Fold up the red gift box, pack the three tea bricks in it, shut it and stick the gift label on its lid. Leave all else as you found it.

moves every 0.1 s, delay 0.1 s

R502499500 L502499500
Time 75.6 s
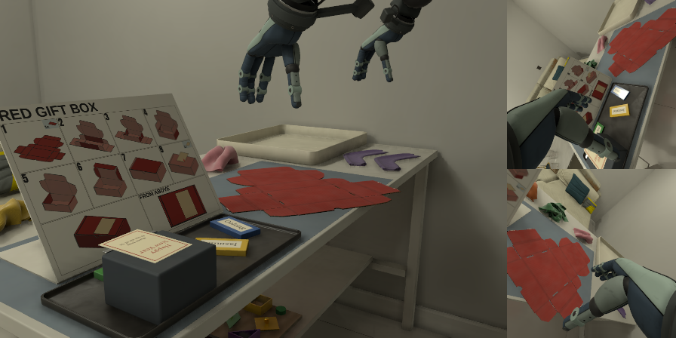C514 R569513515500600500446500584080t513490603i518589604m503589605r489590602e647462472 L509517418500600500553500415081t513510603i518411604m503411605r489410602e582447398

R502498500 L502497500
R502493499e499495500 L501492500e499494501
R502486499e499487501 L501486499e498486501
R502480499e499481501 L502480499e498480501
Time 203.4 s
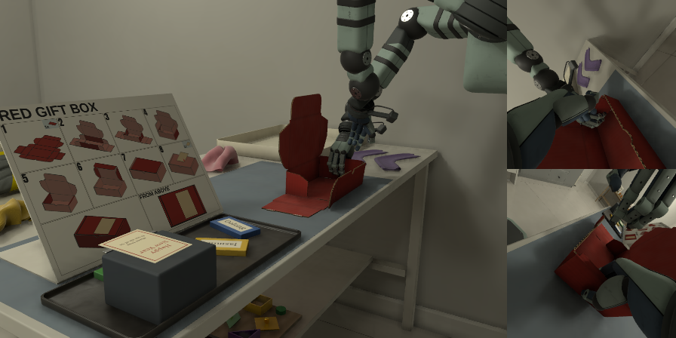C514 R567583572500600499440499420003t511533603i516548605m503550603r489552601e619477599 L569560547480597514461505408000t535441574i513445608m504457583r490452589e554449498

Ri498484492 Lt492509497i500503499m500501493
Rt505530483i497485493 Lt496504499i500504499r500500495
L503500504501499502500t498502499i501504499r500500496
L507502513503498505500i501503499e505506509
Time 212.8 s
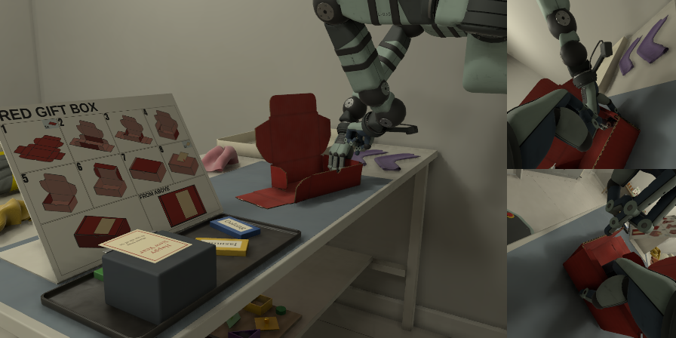C514 R567584573505600506440508420003t513532604i517549604m503546603r489544602e616476597 L572564556489593536523537410000t518463568i515463604m505463562r492467556e544474497

L497499490496535503500
L499502491496536505500
L501504492497535506500
L502505493497534507500
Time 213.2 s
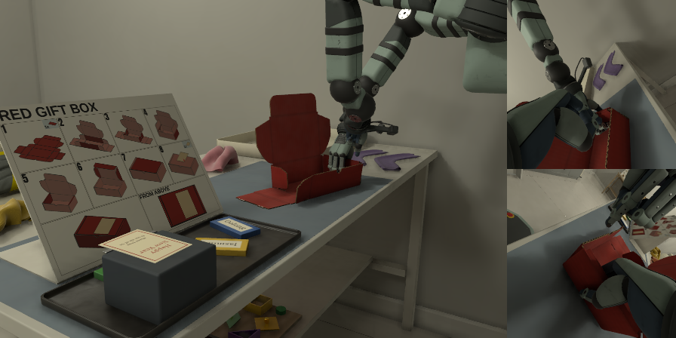C514 R567584573505600506440508420003t513532604i517548604m503546603r489544602e616476597 L571565552500595531474530408000t518463568i515463604m505463562r492467556e548464499

L502505493497531506500
L501503495498523505500
L501502496498514503500
L501500498499507501500
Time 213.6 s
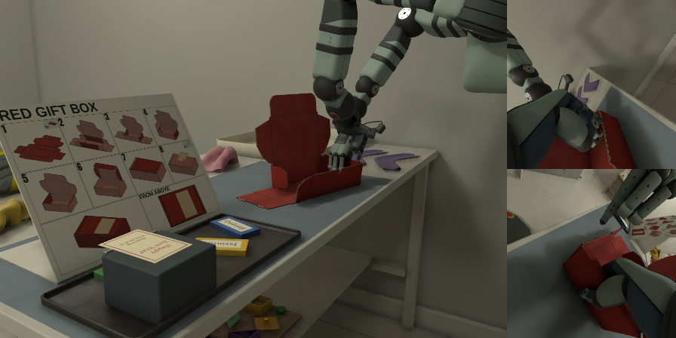C514 R567584573505600506440508420003t513532604i517548604m503546603r489544602e616476597 L571567550504596527438524425000t518463568i515463604m505463562r492467556e550463501

hold
hold
hold
Lt504498503i498487504m500500503
Lt514486506i498460503m499495521r500500510
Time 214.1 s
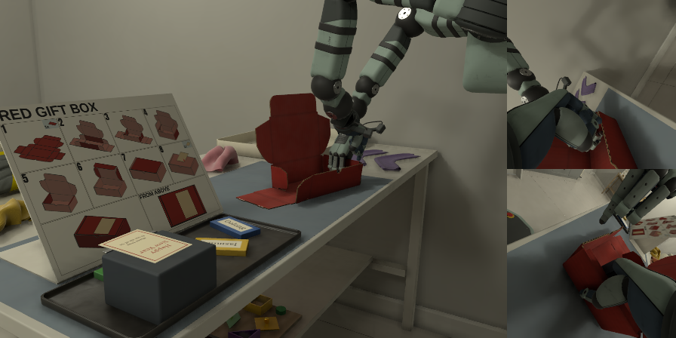C514 R567584573505600506440508420003t513532604i517548604m503546603r489544602e616476597 L572567550505596526435523428000t518463568i515462604m505463562r492467556e550463501

Lt523474506i501436492m498464542r498485535
Lt525465499i505435479m498419527r495445543
Lt517464490i508453475m499415501r494419519
Rt499533480m500495498 Lt506471485i507475482m501443481r496430494
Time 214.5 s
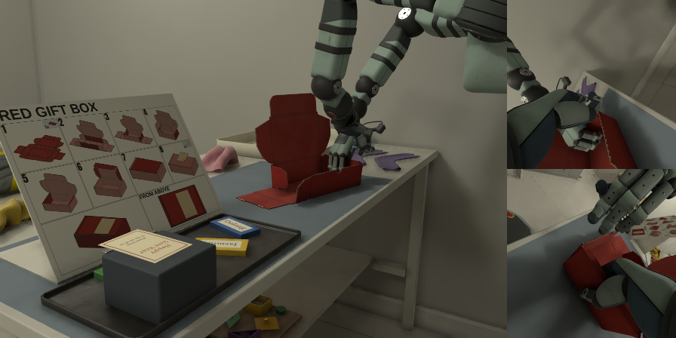C514 R567584573505600506440508420003t513532604i517548604m503546603r489544602e616476597 L572567550505596526435523428019t545434575i516397597m502408606r488436600e550463501

Lt500484488m501487492
Lt498496497i502507505
Lt501508508i498549515m501536517r500510507
Lt498518516i496578493m501576501r503556513
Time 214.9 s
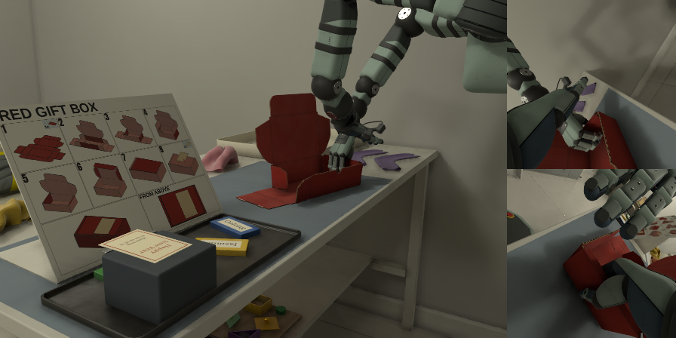C514 R567584573505600506440508420003t512532604i517548604m503547603r489544602e616476597 L572567550505596526435523428018t549414563i522388590m503379594r486383587e550463501

Lt488526519i496568460m501581468r506583485
Lt481524515m501552448r505567456
Lt485514507r503530451
Lt491507503
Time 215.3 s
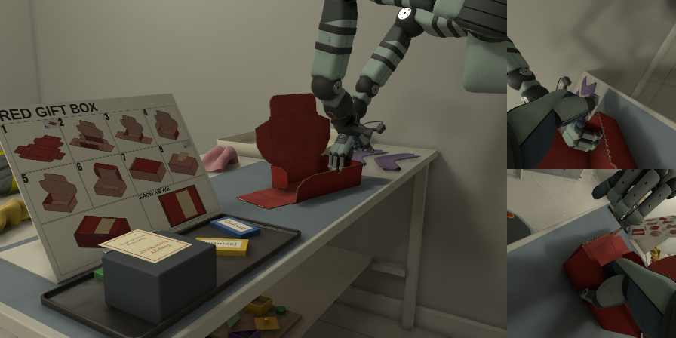C514 R567584573505600506440508420003t512532604i517548604m503547603r489544602e616476597 L572567550505596526435523428000t535440584i518466559m505466563r491468566e550463501

Lt497504501i500499496m500500495
Lr500500497
L503502505502498500500t499502501
L506506512503496499500
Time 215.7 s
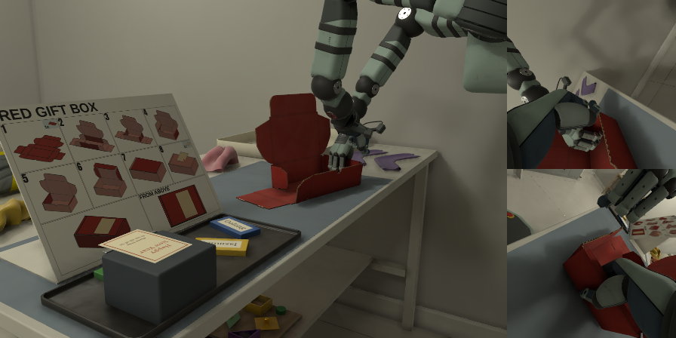C514 R567584573505600506440508420003t512532604i517548604m503547603r489544602e616476597 L572567550505596527435523427000t529445585i518465554m505466554r491468550e550463501

L508509517504494499500t501500500
L508509518505494499500t500500499e496519501
L506509516504495499500e494518498
L502508512503497499500e494517497
